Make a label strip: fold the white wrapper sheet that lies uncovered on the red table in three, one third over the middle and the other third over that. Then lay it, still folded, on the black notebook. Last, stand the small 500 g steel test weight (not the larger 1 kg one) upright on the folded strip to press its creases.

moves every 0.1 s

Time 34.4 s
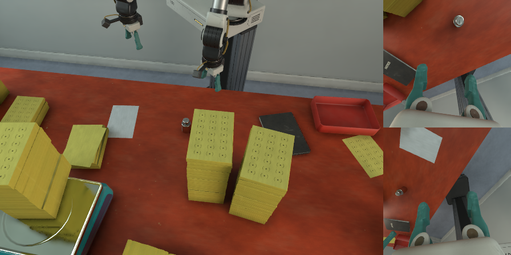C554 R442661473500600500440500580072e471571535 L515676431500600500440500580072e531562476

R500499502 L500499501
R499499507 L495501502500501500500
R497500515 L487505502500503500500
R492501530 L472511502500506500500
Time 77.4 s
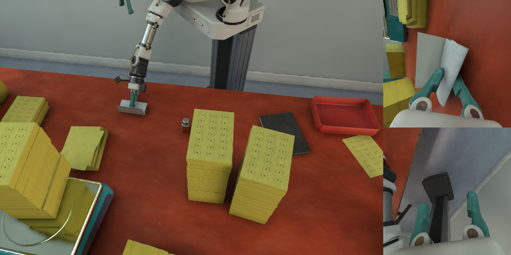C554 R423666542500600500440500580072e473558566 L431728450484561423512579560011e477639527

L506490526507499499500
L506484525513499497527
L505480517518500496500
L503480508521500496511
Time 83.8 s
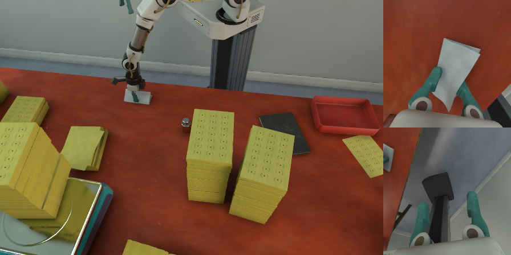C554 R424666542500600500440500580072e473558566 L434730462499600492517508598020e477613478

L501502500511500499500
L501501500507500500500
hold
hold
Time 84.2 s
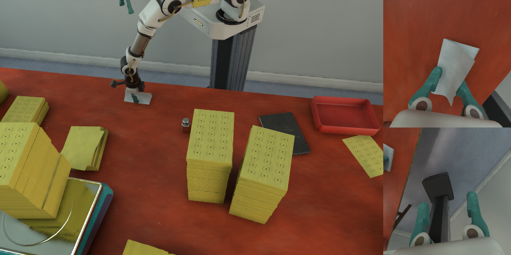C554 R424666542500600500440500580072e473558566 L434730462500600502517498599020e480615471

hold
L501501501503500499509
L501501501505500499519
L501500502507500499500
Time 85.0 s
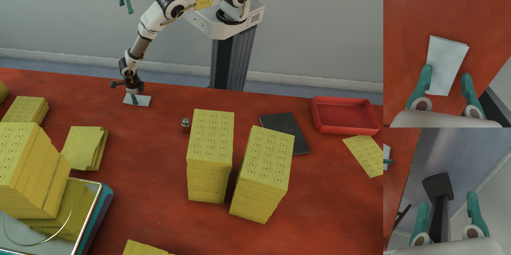C554 R423666542500600500440500580072e473558566 L434730464501599511517489598056e482617468

L503502509
L502501508500501500500
L502501506
hold
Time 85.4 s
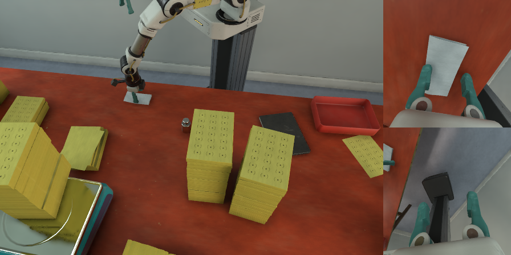C554 R424666542500600500440500580072e473558566 L435730467501600510517490598056e481615469

hold
hold
L501500501500500500500
L501498501498500500500
L501495500496500500500
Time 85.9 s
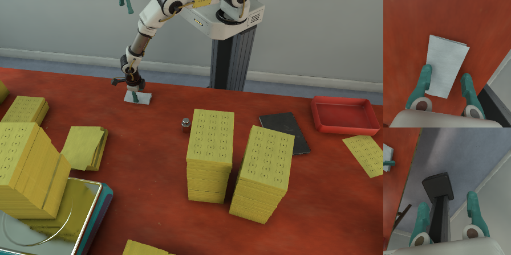C554 R423666542500600500440500580072e473558566 L435729467501600508517492598056e481615470

L501489500494500501508
L501479497494500501500
L500471493495500501516
L499472491
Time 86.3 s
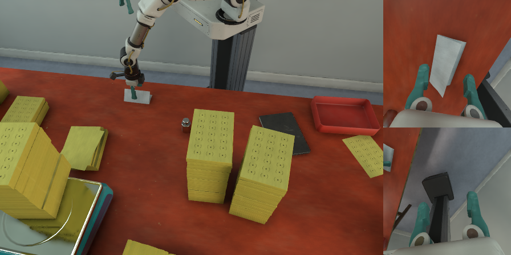C554 R423666542500600500440500580072e473558566 L435722466500600501517499599066e480607474

L500479492499500500500
L500488495
hold
hold
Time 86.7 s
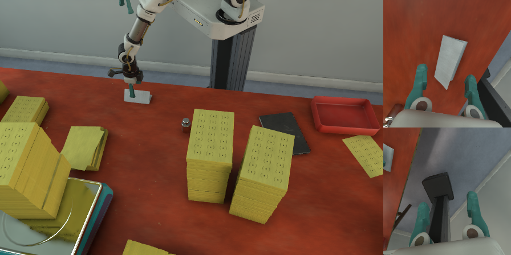C554 R423666542500600500440500580072e473558566 L434717463500600500517500599072e482603473

L501499500
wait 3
L502505501
L503511502
L504519503
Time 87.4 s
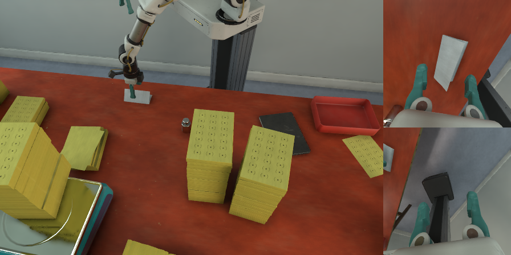C554 R423666542500600500440500580072e473558566 L435719464500600500517500599072e481604473

L504524503
L503524501
L502521501
L501514500
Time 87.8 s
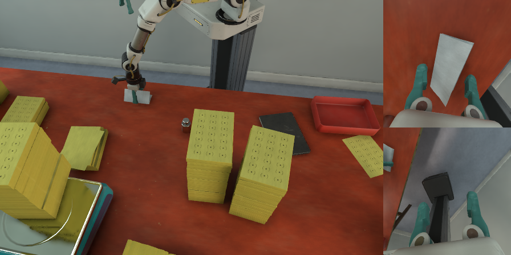C554 R423666542500600500440500580072e473558566 L436729464500600500517500599072e479612473

L501509501499500501492
L500504501
L499500501500500500483
hold
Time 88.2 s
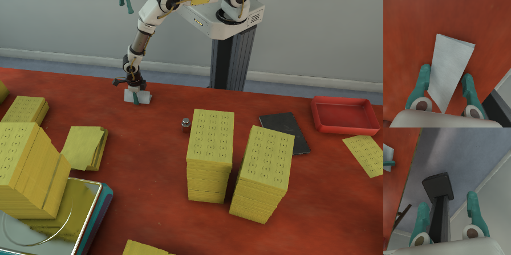C554 R424666542500600500440500580072e473558566 L435731465500600500517500598055e479614473

L499499499500499500492
L499499500
L499499501
hold
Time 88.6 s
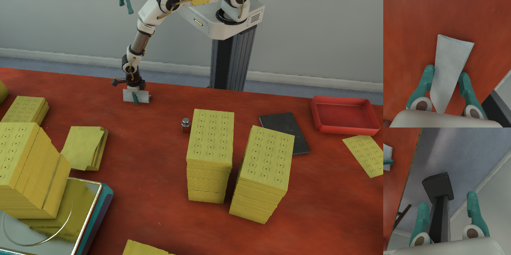C554 R423666542500600500440500580072e473558566 L435731464500600500516500599047e479614474

hold
hold
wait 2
L501494500
L501489500
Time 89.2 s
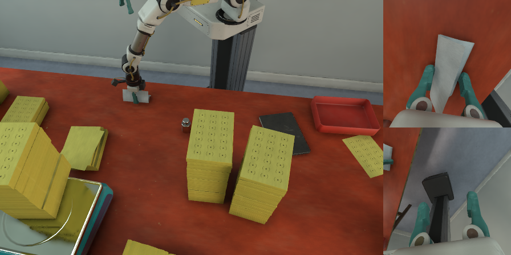C554 R423666542500600500440500580072e473558566 L435731464500600500516500599047e479614474

L501482501
L501477501
L500478500
L501485500
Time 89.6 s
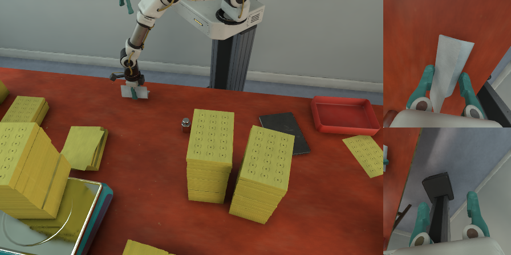C554 R423666542500600500440500580072e473558566 L435722464499600500516500599047e480607474

L501493501
hold
hold
L501499500
hold
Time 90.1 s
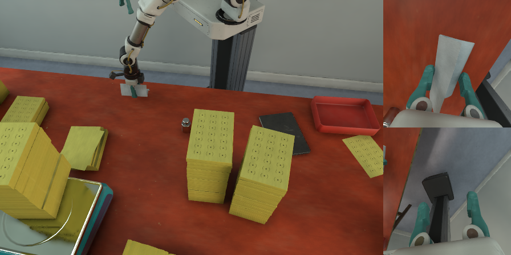C554 R423666542500600500440500580072e473558566 L435721464500600500516500599047e481606474

L505496499500499500500
L512493497500497500500
L524486492500493500500
L537479488500488500500
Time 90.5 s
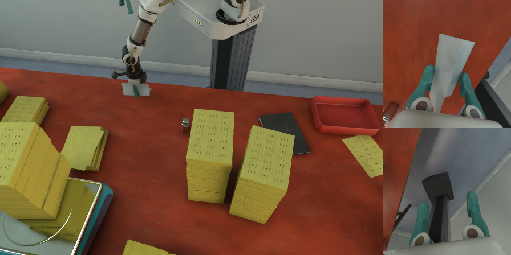C554 R423666542500600500440500580072e473558566 L439718463500600500512500599047e483601473

L546475485500484500500
L551475483500483500500
L552480483500483500500
L554487482500482499500
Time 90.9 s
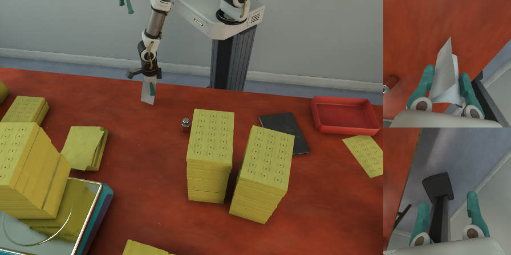C554 R424666542500600500440500580072e473558566 L458709456499600499490501599047e492587470

L556494482501481499500
L556499482501481499500
L557502482500481500500
L556502482500481500500
